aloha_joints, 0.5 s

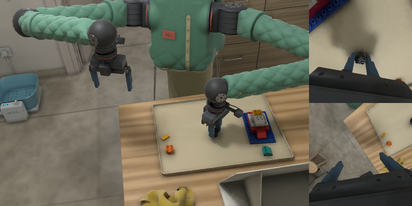R joints 113 36 -86 99 -69 103 -114, 728 -103 263, 0 0 -100, 0 100 0, 110. L joints 100 57 -94 120 96 -90 -55, 662 245 23, 0 0 -100, 88 -47 1, 31. Torso joints 478. Camera 1605 334 1067, -69 -23 -68, -25 97 -8
[1.754, 0.989, -1.647, 2.097, 1.684, -1.579, -0.956, 0.28, 1.969, 0.633, -1.504, 1.735, -1.204, 1.806, -1.985, 1.00, 0.478]

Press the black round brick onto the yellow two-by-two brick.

[1.802, 1.034, -1.606, 2.112, 1.744, -1.641, -0.864, 0.25, 1.970, 0.633, -1.504, 1.736, -1.203, 1.806, -1.983, 1.00, 0.478]
